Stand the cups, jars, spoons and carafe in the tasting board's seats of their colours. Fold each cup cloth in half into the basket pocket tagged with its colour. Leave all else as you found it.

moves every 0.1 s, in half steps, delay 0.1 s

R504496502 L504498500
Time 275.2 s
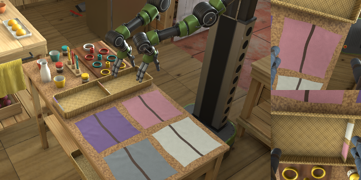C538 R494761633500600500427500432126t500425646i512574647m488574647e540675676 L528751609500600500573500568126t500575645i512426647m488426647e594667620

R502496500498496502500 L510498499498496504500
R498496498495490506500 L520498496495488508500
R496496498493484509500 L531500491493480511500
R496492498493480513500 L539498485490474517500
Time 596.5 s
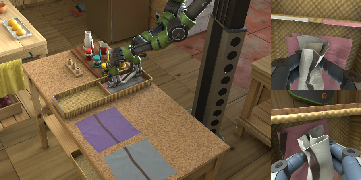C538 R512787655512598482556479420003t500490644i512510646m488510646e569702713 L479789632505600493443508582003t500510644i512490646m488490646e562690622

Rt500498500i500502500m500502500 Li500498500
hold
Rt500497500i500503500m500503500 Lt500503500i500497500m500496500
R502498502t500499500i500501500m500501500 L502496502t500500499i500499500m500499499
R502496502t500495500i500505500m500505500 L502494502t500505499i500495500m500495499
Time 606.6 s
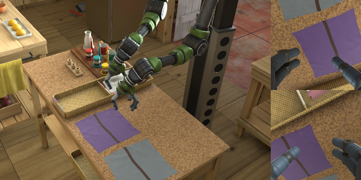C538 R487755587505600500597495526060t500461646i512538647m488538647e537684669 L497755544494600499401494485059t500539646i512462647m488463647e583701603

hold
hold
hold
hold
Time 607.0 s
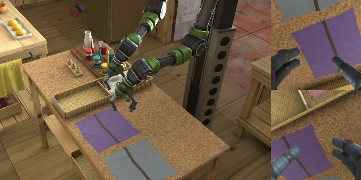C538 R485757587506600501597494525060t500461646i512538647m488538647e536683668 L494757543495600499401495485059t500539646i512462647m488463647e582701603

hold
hold
hold
R498500502
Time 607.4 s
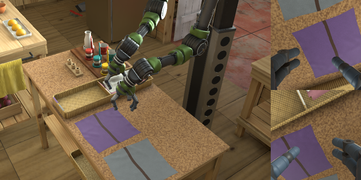C538 R486756587505600501597495526060t500461646i512538647m488538647e536683668 L496756544494600499401494485059t500539646i512462647m488463647e582701603

L500498502
hold
R504496504e500506500 Le498506498
Re500512500 Le498512498
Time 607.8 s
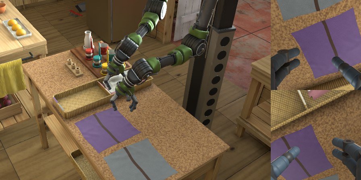C538 R485756587505600501597495525060t500461646i512538647m488538647e536683668 L495756543495600499401495485059t500539646i512462647m488463647e582701603

Re500518500 Le496518498
Re500522500 Le496522498
Re500526500 Le496524498
Re500530502 Le496528498
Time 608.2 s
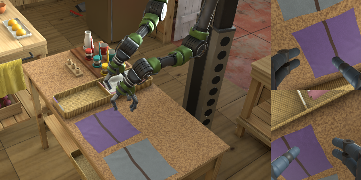C538 R486756587505600500597495525060t500461646i512538647m488538647e536686669 L496756544495600499401494485059t500539646i512462647m488463647e582703603

Re500534502 Le496532496
Re500538500 Le494536495
R502496502e500542500 L502496502e494540495
Re498546500 L502496502e493544493
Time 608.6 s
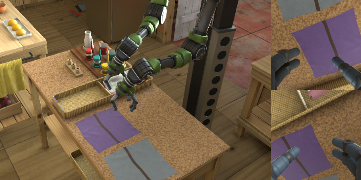C538 R486756587505600500597495525060t500461646i512538647m488538647e537692669 L495756544494600499401494485059t500539646i512462647m488463647e582708603

Re498548498 Le493546493
Re498550498 Le491548491
Re498550496 Le489550491
Re496552496 Le489550491
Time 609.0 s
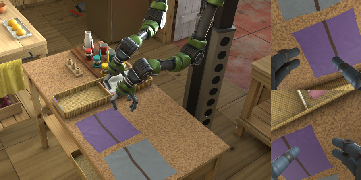C538 R486756587505600500597495525060t500461646i512538647m488538647e537699670 L496756544494600499401494485059t500539646i512462647m488463647e581716602

Re497550494 Le487552489
Re497550494 Le487552489
Re495550491 Le485550487
Re495548491 Le485550487
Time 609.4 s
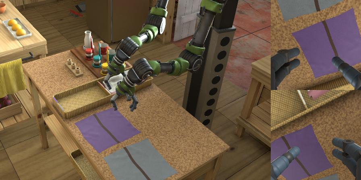C538 R486756587505600500597495525060t500461646i512538647m488538647e537708669 L496756543494600499401494485059t500539646i512462647m488463647e580724601

Re495548490 Le483548486
Re495546490 Le483548484
Re493546489 Le481548484
Re493546487 Le481548484
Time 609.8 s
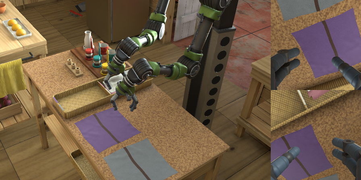C538 R486756587505600500597495526060t500461646i512538647m488538647e536716668 L496756543494600499401494485059t500539646i512462647m488463647e578732599

Re493544487 Le480548482
Re493544485 Le480546482
Re493542485 Le480546482
Re493542485 Le478544482
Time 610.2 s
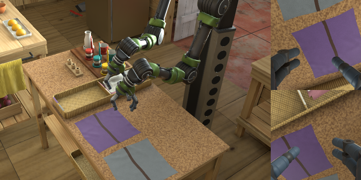C538 R486756587505600500597495525060t500461646i512538647m488538647e535723667 L496756544494600499401494485059t500539646i512462647m488463647e575740597

Re491540485 Le478544480
Re491540483 Le478544480
R502500504e491540483 Le476542480
Re491538483 Le476542480
